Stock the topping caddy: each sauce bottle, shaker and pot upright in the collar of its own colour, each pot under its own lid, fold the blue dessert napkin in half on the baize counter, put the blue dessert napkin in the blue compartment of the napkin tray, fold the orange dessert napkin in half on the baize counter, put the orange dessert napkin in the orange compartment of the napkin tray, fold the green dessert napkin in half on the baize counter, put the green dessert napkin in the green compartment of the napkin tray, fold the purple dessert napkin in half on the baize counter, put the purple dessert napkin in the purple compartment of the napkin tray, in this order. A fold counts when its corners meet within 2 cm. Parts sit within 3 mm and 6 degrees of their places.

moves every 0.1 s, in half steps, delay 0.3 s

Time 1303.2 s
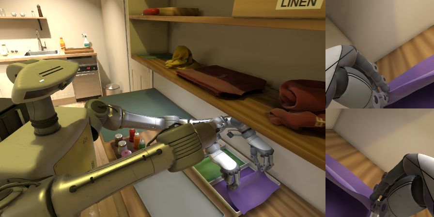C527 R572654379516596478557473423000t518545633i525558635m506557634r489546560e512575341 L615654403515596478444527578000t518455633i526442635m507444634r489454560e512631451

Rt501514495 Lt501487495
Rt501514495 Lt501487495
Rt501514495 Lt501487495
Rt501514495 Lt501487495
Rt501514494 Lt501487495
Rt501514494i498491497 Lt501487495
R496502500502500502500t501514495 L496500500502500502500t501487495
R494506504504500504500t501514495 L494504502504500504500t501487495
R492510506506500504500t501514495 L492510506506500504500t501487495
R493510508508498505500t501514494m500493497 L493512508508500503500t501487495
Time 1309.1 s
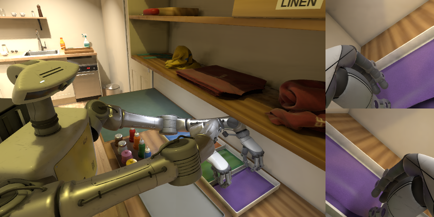C527 R567662389508599488559486421020t516533634i525569635m507569635r489544571e514586340 L609662413508599488442514580020t516467634i525431635m507431635r489457571e509633456

R490478471502500502500 L503482484504500502500
R490482477502500502500 L501488488
R493488484 L499492490
hold
R498496498 L498496498
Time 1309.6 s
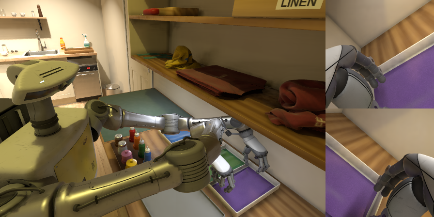C527 R565657383507599490559488420044t514521634i525581635m507581635r489544571e517581331 L611659410506599491442511581044t514479634i525419635m507419635r489457571e512629453

hold
hold
R496496496i500501500m500501500 L496496496t500501500m500499500
R494496494t499496500i500504500m500504500 L494494496t499504500i500496500m500496500
R490496493t499493500i500507500m500508500 L494492496t499507500i500492500m500493500
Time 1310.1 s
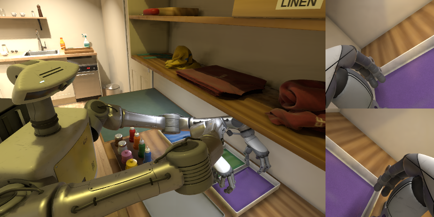C527 R565657382507599491559488420044t514520634i525581635m507581635r489544571e517580331 L611658409506599491442511581044t514480634i525419635m507419635r489457571e512629452

R488496493t498490499i500510500m500510500 L494490496t498510500i500490500m500490500
R486494493t498489499i500511500m500511500 L492488495t498511500i500489500m500489500
R486494495t498489500i500511500m500511500 L492488495t498511500i500489500m500489500
R486494493t498489500i500511500m500511500 L492488495t498511499i500489500m500489500
R485494491t498489500i500511500m500511500 L492488495t498511499i500489500m500489500
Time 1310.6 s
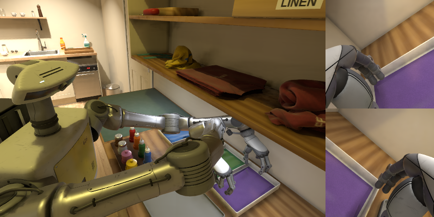C527 R562656380507599491559488420065t512511634i525592635m507592635r489544571e517579329 L610657409506599491442510581065t512490634i525408636m507408636r489457571e512629453

R487494491t498489500i500511500m500511500 L492490495t498511500i500490500m500489500
R490494493t498490499m500510500 L494492496t498510499i500492500m500490500
R490494495i500504500 L494494498i500494499
R492496497i500503499 L494494498
Li500499500
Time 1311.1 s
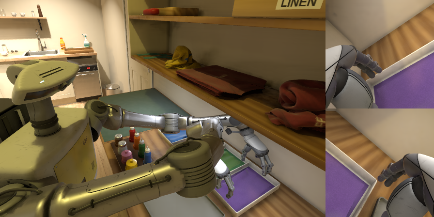C527 R560655379507599491559488420101t509492634i526610636m507610636r489544571e518578327 L609655408506599491442510581101t509507634i526390635m507390636r489457571e511629454

hold
hold
hold
B498504500
B491514500
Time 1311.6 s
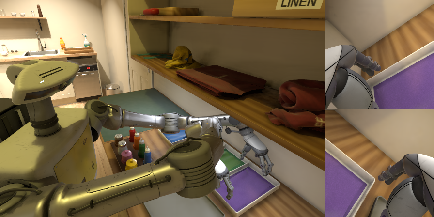C527 R559654379507599491559488420104t509490633i525609636m507612636r489544571e518577327 L608654408506599491442511581104t509510633i526388635m507388636r489457571e511629454

L496496500 B483527500
R492496506500500500500 B476539501
B473544501
B473543501
B478536501
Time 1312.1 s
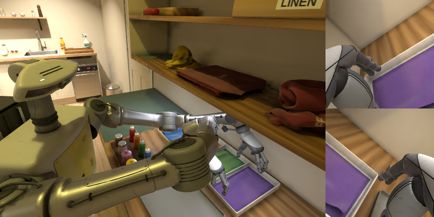C527 R553654388506599491559489420104t509490633i525609636m507612636r489544571e512577337 L602654417506599492442510581104t509510633i526389635m507388636r489457571e505629465

R501500490 B485524500
hold
hold
hold
hold
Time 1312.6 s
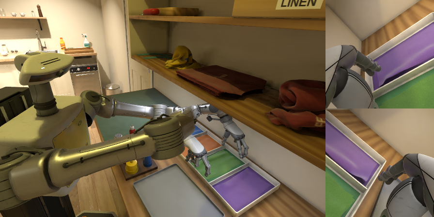C527 R543654405506599491559489420104t509490633i525609636m507612636r489544571e502577352 L593654435506599491442511581104t509510633i526389635m507388636r489457571e496629479

hold
hold
hold
hold
L498498498 B500501500
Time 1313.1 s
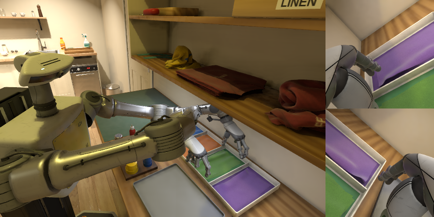C527 R543654405506599491559489420104t509490633i525609636m507612636r489544571e502577352 L593654434506599491442511581104t509510633i526389635m507388636r489457571e496629480

B498504500
B494509500
B490515500
B487522500
B484528501
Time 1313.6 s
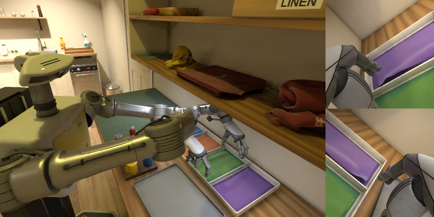C527 R543655406506599491559489420104t509490633i525609636m507612636r489544571e501577354 L592654435505599491442510581104t509510633i526389635m507388636r489457571e495629482

B480533501
B477538500
B474543500
B472548501
B469552501
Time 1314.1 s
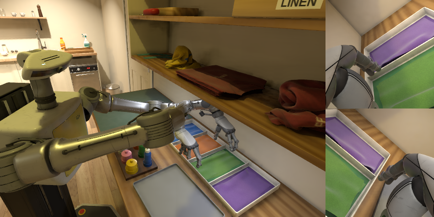C527 R534655422506599491559489420104t509490633i525609636m507612636r489544571e493577369 L583654451506599491442510581104t509510633i526389635m507388636r489457571e486629497

B467555501
B465558501
B464561501
B463562500
B462564500
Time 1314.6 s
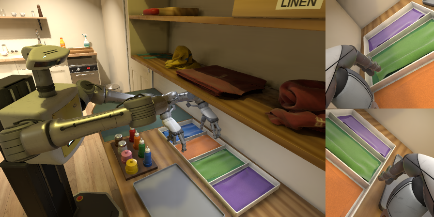C527 R518655450506599491560489420104t509490633i525609636m507612636r489544571e477577398 L567654480506599491442510580104t509510633i526389635m507388636r489457571e469629525

R498498498 B461565501
B461565501
B461564501
B462563501
B463562501
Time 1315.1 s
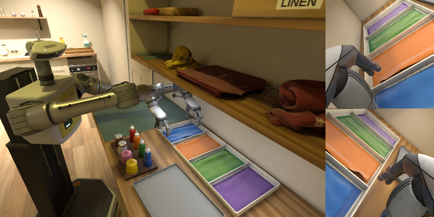C527 R498654484506599491560489421104t509490633i525609636m507612636r489544571e457577431 L547654514506599491441511580104t509510633i526389635m507388636r489457571e450629559

B465560501
B466557501
B468553500
B470549500
B473545501
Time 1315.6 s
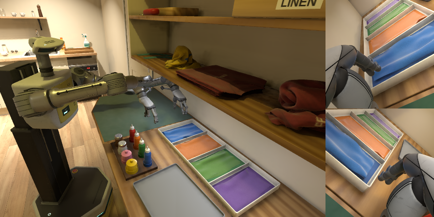C527 R479654517506599491560489421104t509490633i525609636m507612636r489544571e439577464 L528654547506599491441511580104t509510633i526389635m507388636r489457571e431629591

B476541501
B479536500
B482531500
B485525500
B488519500
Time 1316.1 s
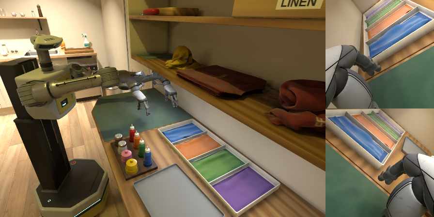C527 R466654540506599491560489421104t509490633i525609636m507612636r489544571e425577487 L515654570506599491441511580104t509510633i526389635m507388636r489457571e417629614

B492512500
B496506500
hold
hold
hold
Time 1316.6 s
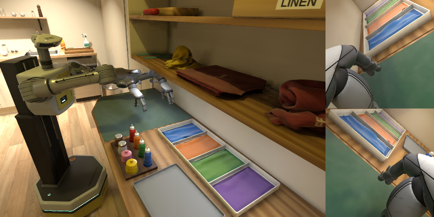C527 R460654549506599491560489421104t509490633i525609636m507612636r489544571e420577496 L509654579506599491441511580104t509510633i526389635m507388636r489457571e412629623

hold
hold
hold
hold
hold
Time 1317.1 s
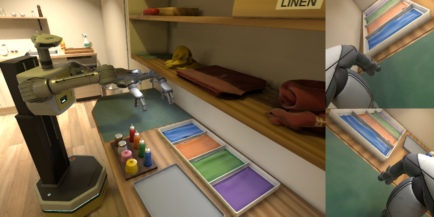C527 R460654549506599491560489421104t509490633i525609636m507612636r489544571e420577496 L509654579506599491441511580104t509510633i526389635m507388636r489457571e412629624

hold
hold
hold
hold
hold
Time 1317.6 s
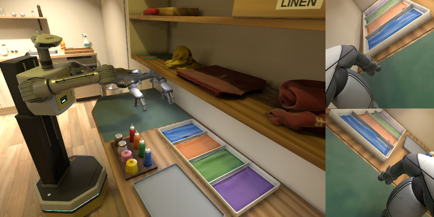C527 R460654549506599491560489421104t509490633i525609636m507612636r489544571e420577496 L509654579506599491441511580104t509510633i526389635m507388636r489457571e412629623

hold
hold
hold
hold
hold
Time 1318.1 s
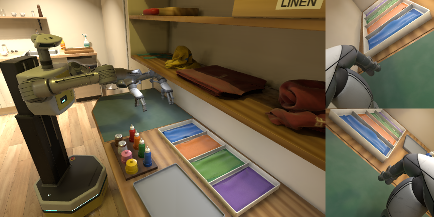C527 R460654549506599491560489421104t509490633i525609636m507612636r489544571e420577496 L509654579506599491441511580104t509510633i526389635m507388636r489457571e412629623

done
